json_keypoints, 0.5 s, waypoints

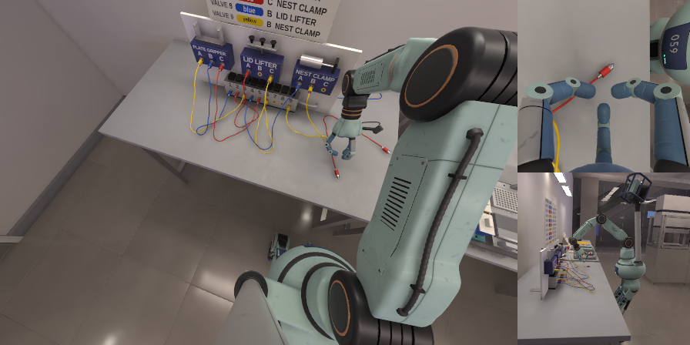R 413 23 71, -51 -24 -83, -73 62 27, 24, tips 0 -20 132, 17 10 133, -17 10 133. Base. Head 18 68. Camera 26 228 661, 35 12 -93, 31 -95 0
{"arm": {"points": [474.1, 51.5, 170.5, 429.3, 9.8, 65.0, 397.3, 36.8, 76.9], "thumb": [0.0, -20.2, 132.5], "index": [16.8, 9.6, 132.8], "middle": [-17.2, 9.9, 132.6]}, "base": [0.0, 0.0, 0.000], "head": [0.318, 1.189]}

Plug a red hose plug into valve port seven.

{"arm": {"points": [472.1, 50.2, 164.4, 426.4, 8.1, 59.4, 393.9, 35.7, 71.9], "thumb": [0.0, -20.4, 132.8], "index": [17.3, 9.8, 133.1], "middle": [-17.7, 10.3, 132.8]}, "head": [0.316, 1.189]}
